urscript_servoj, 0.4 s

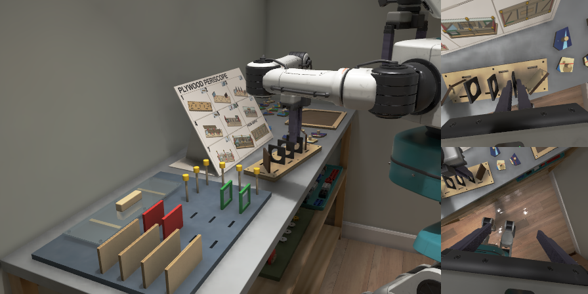R joints 111 40 -68 111 -59 115 -98, 336 -163 295, 0 0 -100, 0 -100 0, 128. L joints 89 24 -89 83 -91 91 83, 511 99 60, 0 0 -100, 40 -92 0, 13. Torso joints 255. Base. Camera -465 907 483, 83 -45 -34, -48 -88 -2
servoj([1.9402, 0.6927, -1.1844, 1.9395, -1.0333, 2.0103, -1.7141]) # right
rq_move(0) # right
servoj([1.5548, 0.4139, -1.5484, 1.4514, -1.5846, 1.5864, 1.4519]) # left
rq_move(229) # left
set_torso([0.255])
set_base([0.000, 0.000, 0.0000])

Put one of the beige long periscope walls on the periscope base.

servoj([1.9406, 0.6933, -1.1840, 1.9406, -1.0329, 2.0101, -1.7136]) # right
servoj([1.5729, 0.4152, -1.5379, 1.4547, -1.5713, 1.6047, 1.4542]) # left
rq_move(228) # left
set_base([0.000, 0.000, 0.0004])
